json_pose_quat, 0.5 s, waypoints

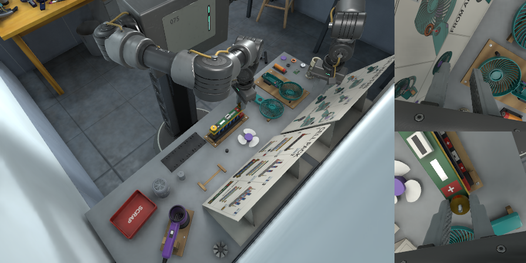R 349 75 94, 0 0 -100, -98 18 0, 24. L 513 339 141, 0 0 -100, -92 -39 0, 28. Base. Camera 783 -410 924, -45 27 -85, 59 80 -6
{"right": {"position": [0.349, 0.075, 0.094], "rotation": [0.000, -0.642, 0.767, 0.002], "gripper": 0.024}, "left": {"position": [0.513, 0.339, 0.141], "rotation": [0.001, 0.833, -0.553, 0.002], "gripper": 0.028}, "base": [0.000, 0.000, 0.000]}

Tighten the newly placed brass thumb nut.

{"right": {"position": [0.349, 0.075, 0.093], "rotation": [0.001, -0.365, 0.931, 0.000], "gripper": 0.022}, "left": {"position": [0.514, 0.339, 0.142], "rotation": [0.000, 0.832, -0.555, 0.003]}, "base": [0.001, 0.000, 0.000]}
